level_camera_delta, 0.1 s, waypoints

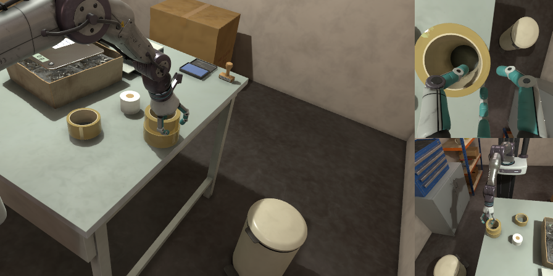R -25 550 706, 22 93 28, 63 8 -77, 49, tips 0 -34 123, 26 15 123, -25 14 123. Camera 641, 9 64 76, 99 -14 0

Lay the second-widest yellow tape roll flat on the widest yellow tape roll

R500460500500500501566t500469500i531518500m468519500
